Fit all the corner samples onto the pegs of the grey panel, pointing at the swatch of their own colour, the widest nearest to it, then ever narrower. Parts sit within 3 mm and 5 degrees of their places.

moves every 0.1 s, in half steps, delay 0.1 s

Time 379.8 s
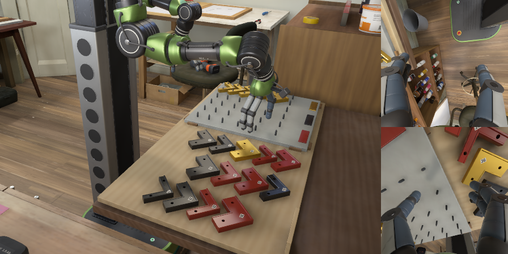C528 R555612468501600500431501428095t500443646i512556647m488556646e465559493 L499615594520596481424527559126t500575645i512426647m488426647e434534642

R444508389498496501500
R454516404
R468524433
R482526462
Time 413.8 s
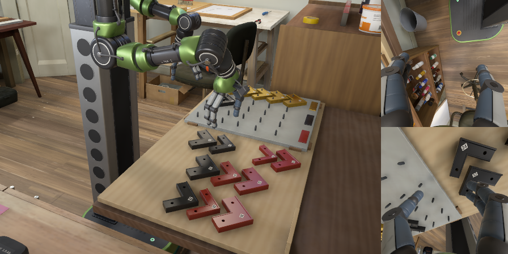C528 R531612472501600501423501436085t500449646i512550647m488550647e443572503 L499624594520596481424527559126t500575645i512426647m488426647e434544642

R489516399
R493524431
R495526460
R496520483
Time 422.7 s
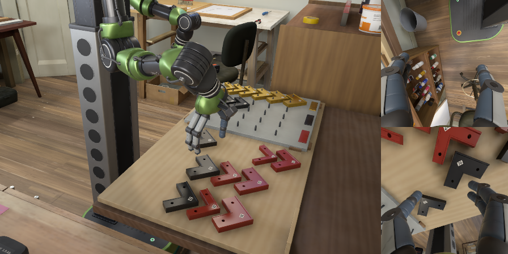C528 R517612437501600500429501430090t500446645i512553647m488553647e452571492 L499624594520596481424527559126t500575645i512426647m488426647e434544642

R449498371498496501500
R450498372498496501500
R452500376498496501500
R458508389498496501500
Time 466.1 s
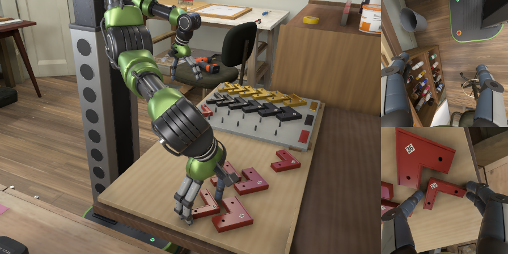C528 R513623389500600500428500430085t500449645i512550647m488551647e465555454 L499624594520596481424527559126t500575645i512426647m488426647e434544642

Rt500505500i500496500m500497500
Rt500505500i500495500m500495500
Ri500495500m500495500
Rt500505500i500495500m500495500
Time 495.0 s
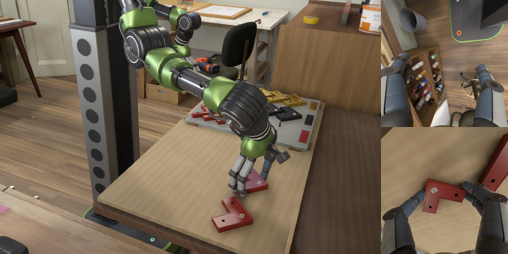C528 R543623410500600500425499434073t500453645i512541647m488546647e475557464 L499624594520596481424527559126t500575645i512426647m488426647e434544642

R504444521
R511434546
R518448579
R524470606
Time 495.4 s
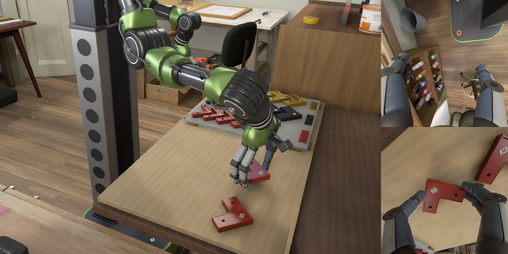C528 R544616413500600500425500434073t500453645i512541647m488546647e475559467 L500624593520596481424527559126t500575645i512426647m488426647e434544642

R527488621
R530496626
R530498626
R530500626
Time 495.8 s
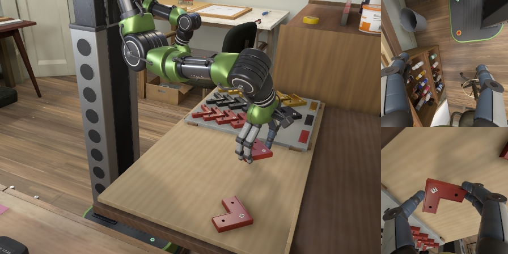C528 R549612431500600499425499434073t500453645i512541647m488546647e472564477 L500625594520596481424527559126t500575645i512426647m488426647e434544642

R533500627
R534500626
R532498625
R529496625
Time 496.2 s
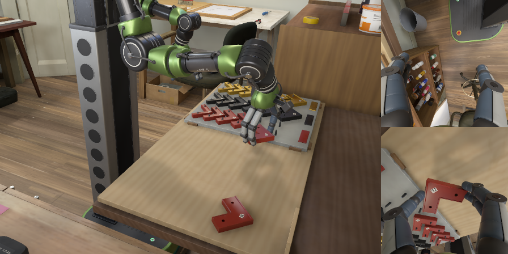C528 R555612453499600499425499434073t500453645i512541647m488546647e469567487 L499625594520596481424527559126t500575645i512426647m488426647e434544642

R525498615
R525500603
R518508579
R512512554
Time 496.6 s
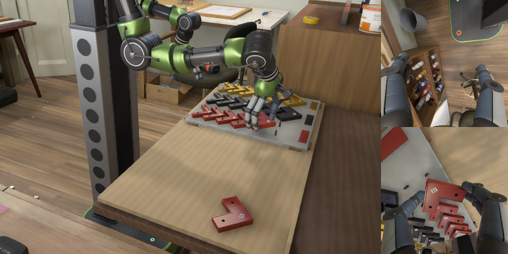C528 R560612473499600499425499434073t500453645i512541647m488546647e468568493 L500625594520596481424527559126t500575645i512426647m488426647e434544642

R505508530
R502504513
hold
hold
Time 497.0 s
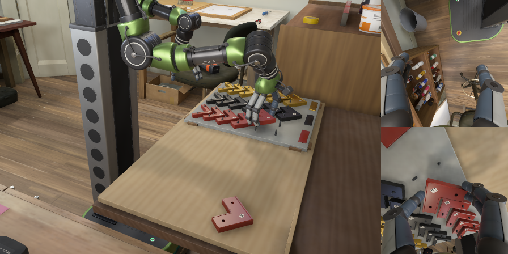C528 R562614480500600499425499434073t500453645i512541647m488546647e467568495 L500625594520596481424527559126t500575645i512426647m488426647e434544642

hold
R498500501500502500500
R499502503
R499508503
R498514501500502500500
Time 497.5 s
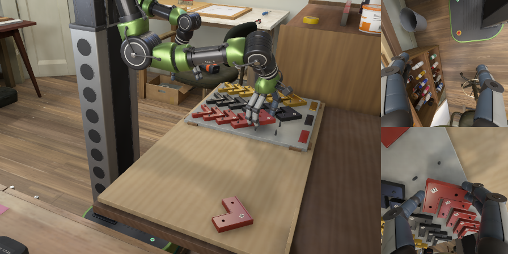C528 R562614480500600500425499434073t500453645i512541647m488546647e467569495 L499625594520596481424527559126t500575645i512426647m488426647e434544642

R497520499
R497524499
R497526499
R497524502
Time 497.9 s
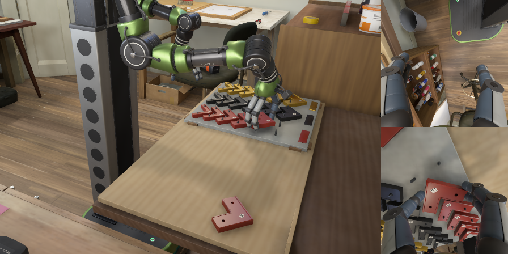C528 R562617480499600500424499435073t500453645i512541647m488546647e467569495 L499625594520596481424527559126t500575645i512426647m488426647e434544642

R497518502
hold
hold
hold
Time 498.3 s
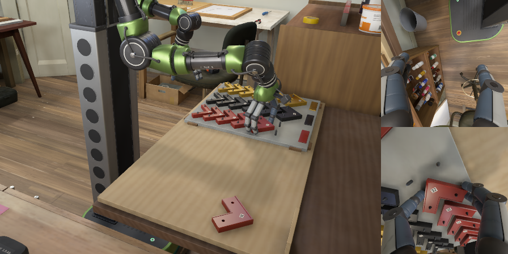C528 R562620480500600499424499435073t500453645i512541647m488546647e466569495 L500625594520596481424527559126t500575645i512426647m488426647e434544642

R498500501t500504500m500495500
R498498501t500501500m500500501
R498494501t500498500i500502500m500502500
R498488501t500497500i500503500m500502500
R498478501t500496500i500505500m500503500
R497470495t500492500i500512500m500507500
R488464467t500494500i500511500m500506500
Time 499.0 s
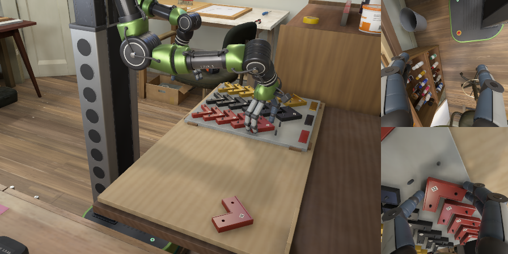C528 R562619480499600500424499435079t500450645i512544647m488549647e467569495 L500625594519596481424527559126t500575645i512426647m488426647e434544642

R478462433t500497500i500507500
R468470399
R461482378
R456492366
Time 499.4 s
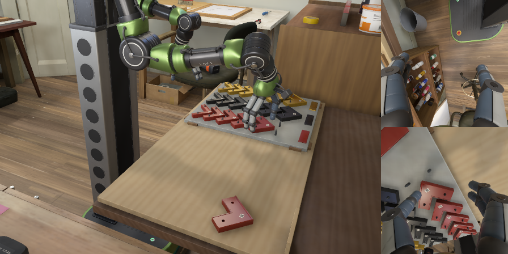C528 R559613472500600500424500435092t500445645i512554647m488554647e467568493 L500625594520596481424527559126t500575645i512426647m488426647e434544642

R453496366
R453498366
R453498366
R455498365
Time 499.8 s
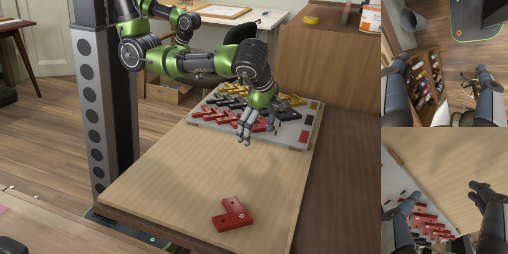C528 R551612449500600500424500435092t500445645i512554647m488554647e468567486 L499625594520596481424527559126t500575645i512426647m488426647e434544642

R456498364
R456498364
R454500363
R454498363
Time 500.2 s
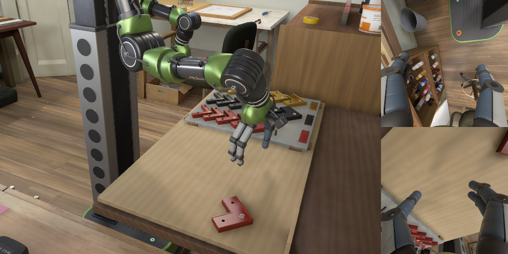C528 R544612426500600500424500435092t500445645i512554647m488554647e470564475 L499625594520596481424527559126t500575645i512426647m488426647e434544642

R455498365
R456498364
R455500365
R457504375499498498500
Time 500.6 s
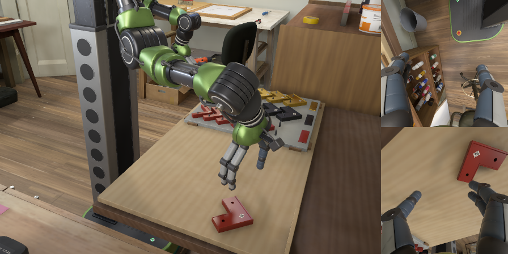C528 R536612402500600500424500435092t500445645i512554647m488554647e473556461 L499624594520596481424527559126t500575645i512426647m488426647e434544642

R461512392
R471520426
R482524457
R490518485
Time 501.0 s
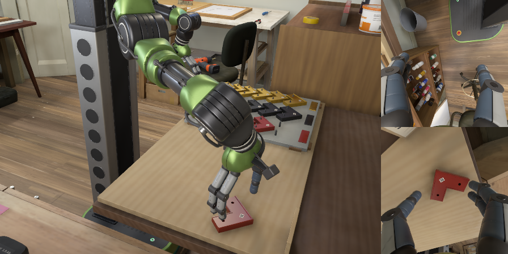C528 R530614383500600501425501434092t500445645i512554647m488554647e475545445 L499624593520596481424527559126t500575645i512426647m488426647e434544642

R495508496
hold
hold
hold
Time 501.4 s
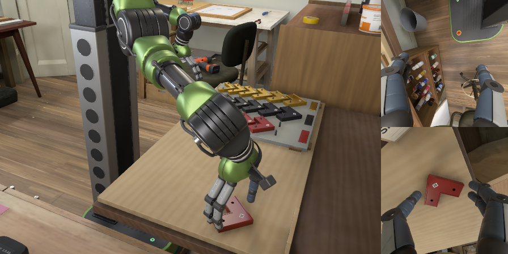C528 R529617380500600500425500434092t500445645i512554647m488554647e475543443 L499624594520596481424527559126t500575645i512426647m488426647e434544642

R499504503498500501500
R501512504
R501520504
R501524504
